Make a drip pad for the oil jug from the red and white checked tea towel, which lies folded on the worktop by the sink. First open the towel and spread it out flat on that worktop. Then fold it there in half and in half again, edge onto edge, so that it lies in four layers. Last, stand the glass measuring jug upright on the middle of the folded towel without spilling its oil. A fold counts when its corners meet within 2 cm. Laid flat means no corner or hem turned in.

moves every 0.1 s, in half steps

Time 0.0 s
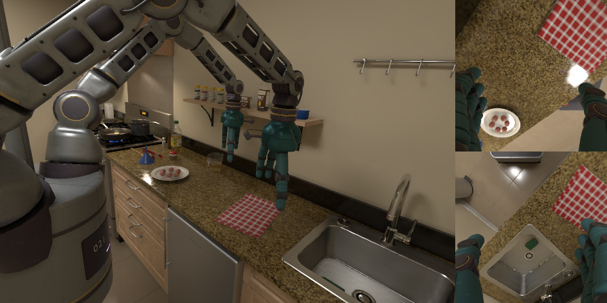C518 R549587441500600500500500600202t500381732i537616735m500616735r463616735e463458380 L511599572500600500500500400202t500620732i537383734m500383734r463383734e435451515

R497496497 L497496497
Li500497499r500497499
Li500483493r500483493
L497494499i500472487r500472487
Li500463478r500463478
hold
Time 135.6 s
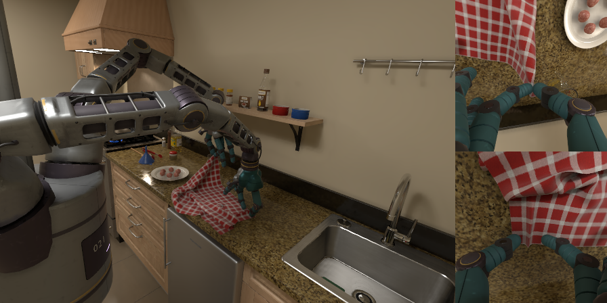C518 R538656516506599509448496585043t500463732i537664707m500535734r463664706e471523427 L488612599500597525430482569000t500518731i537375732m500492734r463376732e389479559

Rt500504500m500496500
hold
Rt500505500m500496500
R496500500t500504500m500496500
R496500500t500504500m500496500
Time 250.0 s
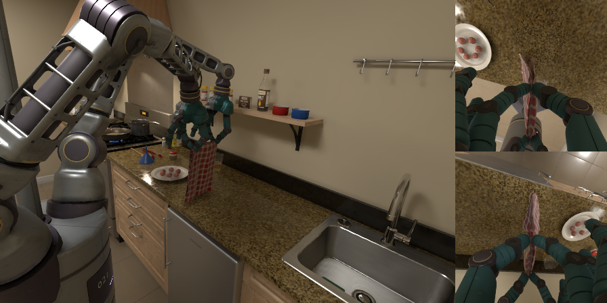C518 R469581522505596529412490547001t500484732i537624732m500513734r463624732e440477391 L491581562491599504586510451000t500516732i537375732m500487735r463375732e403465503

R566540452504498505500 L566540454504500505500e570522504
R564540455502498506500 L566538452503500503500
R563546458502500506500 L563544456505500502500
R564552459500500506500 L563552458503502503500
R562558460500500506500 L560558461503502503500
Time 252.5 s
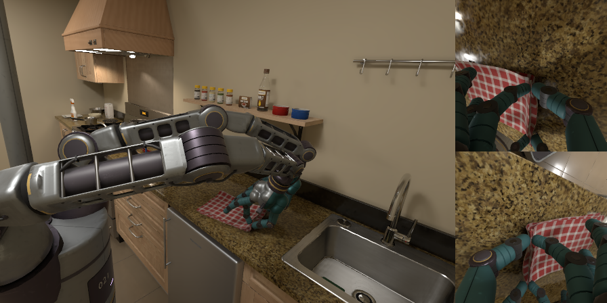C518 R542653480472592529417462542001t500484732i537624732m500513734r463624732e489541378 L564653519466592518580538454000t500516732i537375732m500487735r463375732e487539482

R506502493499502498500
L496494500
hold
hold
L499496496
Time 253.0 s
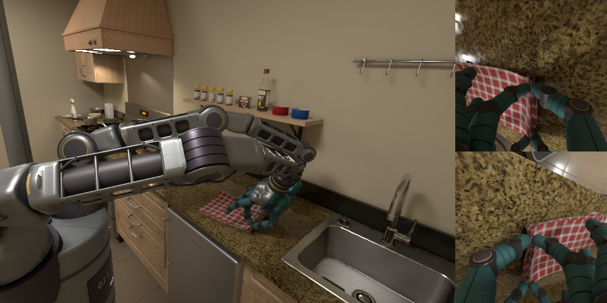C518 R542653480473592529417463542001t500484732i537624732m500513734r463624732e489542378 L564653518467593518580538453000t500516732i537375732m500487735r463375732e487539482

hold
R498496501
hold
L496496500
hold
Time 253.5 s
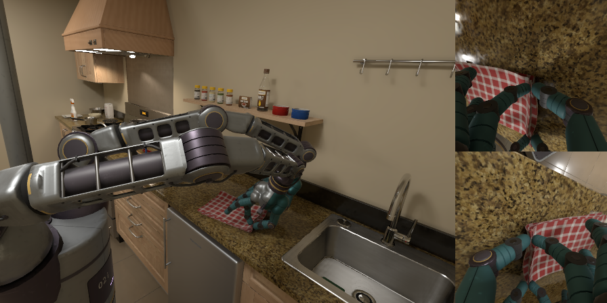C518 R542653480473592529417463542001t500484732i537624732m500513734r463624732e489542379 L564653519467593518580538453000t500516732i537375732m500487735r463375732e487539482

hold
hold
R477468508503500503500 L479468506503500503500
R455440517506500504500 L459440515504502505500
R443418523506502504500 L446418522504504505500
R440418522506502504500 L444416521505502507500
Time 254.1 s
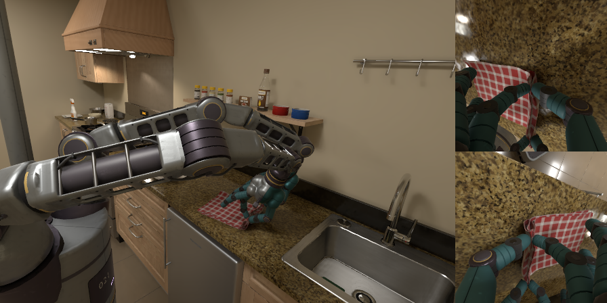C518 R536644483472591531418460542001t500484732i537624732m500513734r463624732e488535376 L558644522465592521579540453000t500516732i537375732m500487735r463375732e483528482

R443422523507500506500 L448422521505502509500
R446428522507500508500 L451426522505502509500
R445428524507500508500 L450426525505502509500e479462512
R441426526507500508500 L445424524503502509500e475462513
R438426527508500505500 L441424526503500508500
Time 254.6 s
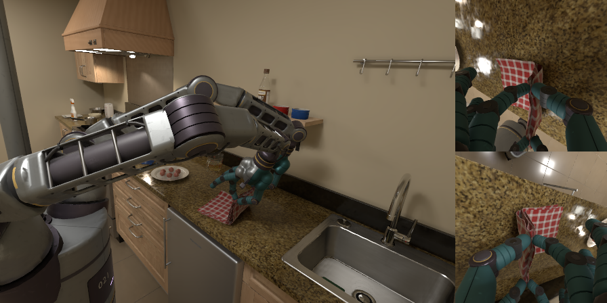C518 R522626490469588536421455541001t500484732i537624732m500513734r463624732e484523371 L545626528462589525575546453000t500515732i537375732m500487735r463375732e475511484

R439428527508500505500 L441426526503500508500
R439428527507500506500 L443428525503500508500
R441428526507500506500 L443428525503502509500
R440428528506500504500 L443428530505500509500
R439430527506500504500 L442426528505500507500
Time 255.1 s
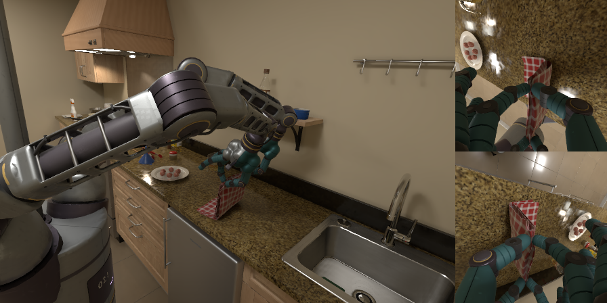C518 R507609498467585541422451539001t500484732i537624732m500513734r463624732e479512368 L531609535458586528572551453000t500515732i537375732m500487735r463375732e464497486

R438428527508498505500 L441426526505500507500
R439430527508498505500 L441428526503502508500
R441430526507500506500 L443428525503502509500
R440428528506500504500 L444428527
R439428527506500504500 L444428527505500507500
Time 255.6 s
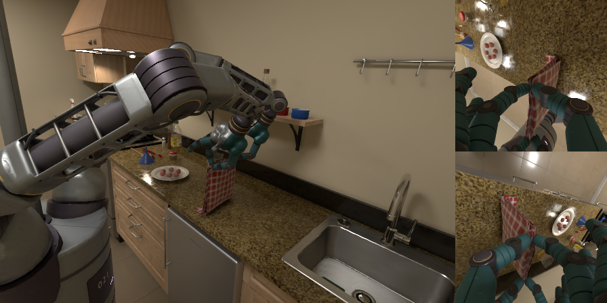C518 R492592505464581546424446537001t500484732i537624732m500513734r463624732e473503367 L517592542455584531569554453000t500515732i537375732m500487735r463375732e452485487

R438430529508500504500 L440428528505500509500
R436434530508500505500 L440432528505500509500e471482513
R435440532508500505500 L439436531503500509500
R434444539 L435444539503500508500
R431448545508498504500 L433448544505500507500
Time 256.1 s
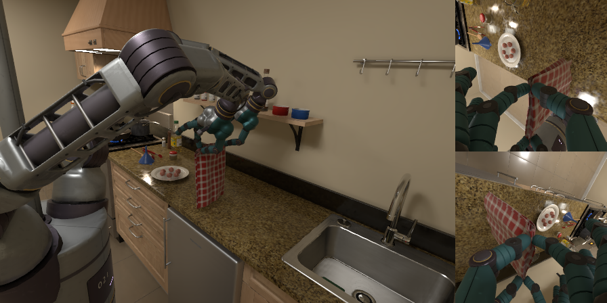C518 R476577514463578550426442534001t500484732i537624732m500513734r463624732e468496368 L502577551452581534566559454000t500515732i537375732m500487735r463375732e440477490

R429454545508498505500 L431452545505500509500
R429456545508498505500 L433454544505502509500
R430462547508500505500 L434462546505502509500
R429470550508500504500 L429468552505500507500
R428480552508500504500 L432478553505500507500
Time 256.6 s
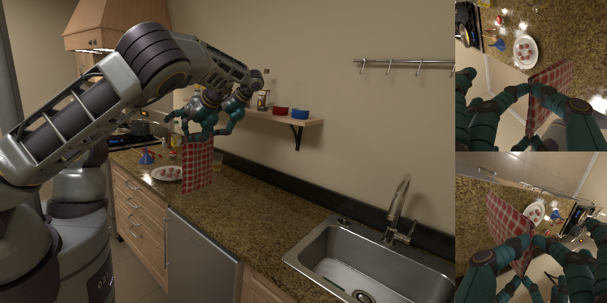C518 R459567527460574554428438531001t500484732i537624732m500513734r463624732e465493373 L485568564449577538562564455000t500515732i537375732m500487735r463375732e428471493

R432488553 L434488552
R440494550505500502500 L441494547504500505500
R446496543505500502500 L446494543504500505500
R452496537506500504500 L454494538
R457496533 L459494532503502503500
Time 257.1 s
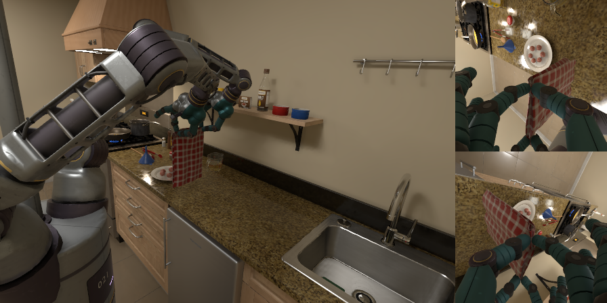C518 R444566540458571556429436528001t500484732i537624732m500513734r463624732e462493382 L471567576446574540560567456000t500515732i537375732m500487735r463375732e420469497

R462496529505502502500 L462494529
R465496526 L467496525503502503500
R477498513 L478496515
hold
R500496496
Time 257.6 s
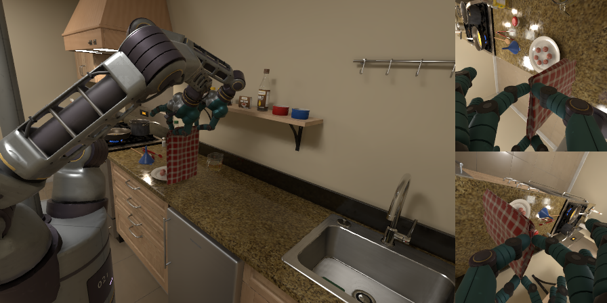C518 R438566546458570557430435528001t500484732i537624732m500513734r463624732e461493386 L465566582445573541558568456000t500515732i537375732m500487735r463375732e417468498

hold
hold
hold
hold
R496498495 L497498497
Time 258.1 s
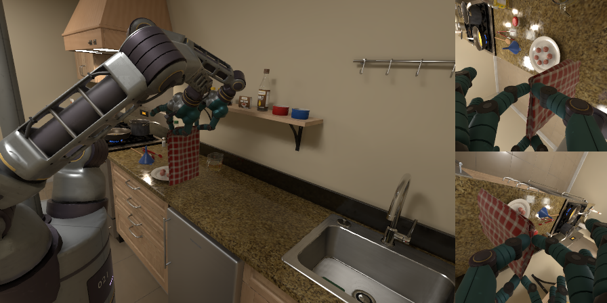C518 R438566546457570558430434528001t500484732i537624732m500513734r463624732e461493386 L465566582445573541558569456000t500515732i537375732m500487735r463375732e417468498

hold
hold
hold
hold
hold
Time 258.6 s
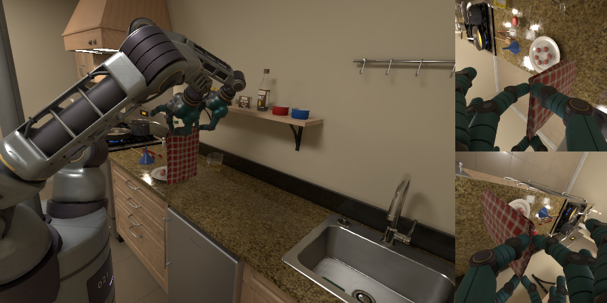C518 R438566546457570558430434528001t500484732i537624732m500513734r463624732e461493385 L465567582445573541558569456000t500515732i537375732m500487735r463375732e417468498

hold
hold
hold
hold
hold
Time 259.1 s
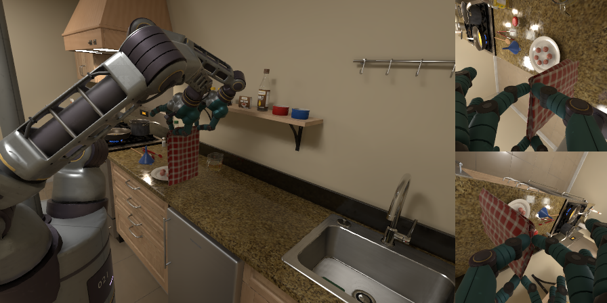C518 R438566546457570558430434528001t500484732i537624732m500513734r463624732e461493385 L465567582445573541558569456000t500515732i537375732m500487735r463375732e417468498

hold
R504526494 L504526494
R515556488501498502500 L515556488501498502500
R530570478500498504500 L530568476501500504500
R544558469500500506500 L544558464503502503500
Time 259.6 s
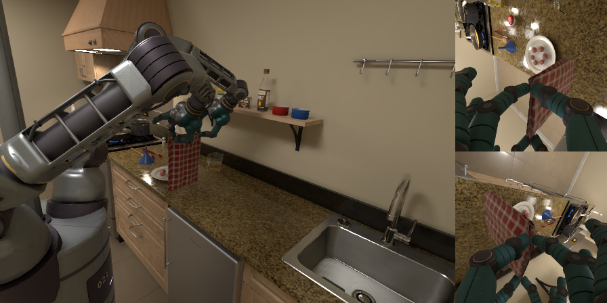C518 R442577544456569557431433527001t500484732i537624732m500513734r463624732e465497385 L469577580444572541557570457000t500515732i537375732m500487735r463375732e424471498

R549542459500502506500 L551542454503502501500
R549536452500502504500 L552534449503502501500
R549536454498500505500 L553534453503504501500
R551540458498500505500 L552542455
R550548462 L551548460500502500500
